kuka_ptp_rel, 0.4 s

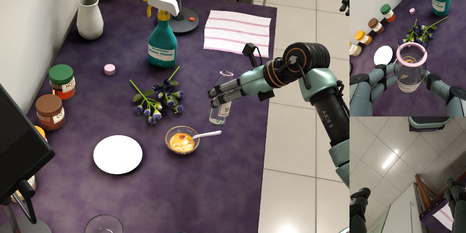R joints 27 0 87 0 -114 -90, 544 -237 173, 0 0 -100, 0 100 0, 126, tips 0 -75 146, 12 74 147, -12 74 147. L joints -17 17 130 -9 -80 95, 445 359 188, 56 34 -75, 6 -93 -37, 37, tips 0 30 145, 12 -24 146, -12 -25 147. Torso joints 789. Camera -157 951 1037, 53 -41 -74, -57 -82 4

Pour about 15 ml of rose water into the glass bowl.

L: PTP_REL {A1 5.15, A2 -1.08, A3 -8.97, A4 -8.72, A5 -7.08, A6 -8.34}
L: GRIP(22.6)
